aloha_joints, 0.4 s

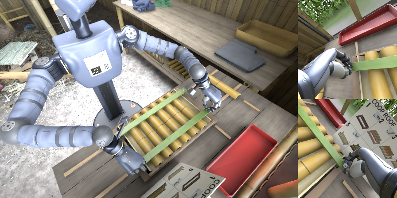R joints 90 33 -93 91 67 -56 39, 629 -81 868, 0 1 -100, 90 43 0, 14, tips 15 33 125, 24 60 126, 6 63 125, -10 41 66, -21 39 60. L joints 49 52 -35 100 38 -90 52, 596 372 868, 0 0 -100, -90 -44 0, 12, tips 15 -33 125, 24 -60 126, 7 -60 126, -10 -40 66, -21 -39 60. Torso joints 580. Base. Camera 840 -104 1552, -55 29 -79, 54 84 -7
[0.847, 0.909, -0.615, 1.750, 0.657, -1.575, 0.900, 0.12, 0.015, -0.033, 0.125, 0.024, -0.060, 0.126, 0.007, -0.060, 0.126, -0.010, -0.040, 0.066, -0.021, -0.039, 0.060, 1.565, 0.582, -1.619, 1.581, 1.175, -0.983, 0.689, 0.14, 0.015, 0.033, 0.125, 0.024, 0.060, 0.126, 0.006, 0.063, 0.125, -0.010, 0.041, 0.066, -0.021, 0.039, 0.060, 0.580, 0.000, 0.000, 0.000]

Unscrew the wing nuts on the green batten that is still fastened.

[0.845, 0.909, -0.615, 1.749, 0.659, -1.574, 0.900, 0.00, 0.018, -0.063, 0.112, 0.021, -0.043, 0.120, 0.006, -0.046, 0.119, -0.010, -0.040, 0.061, -0.020, -0.039, 0.055, 1.564, 0.580, -1.620, 1.579, 1.175, -0.984, 0.688, 0.00, 0.017, 0.053, 0.117, 0.022, 0.049, 0.121, 0.006, 0.050, 0.121, -0.010, 0.041, 0.062, -0.020, 0.039, 0.056, 0.580, 0.000, 0.000, 0.001]
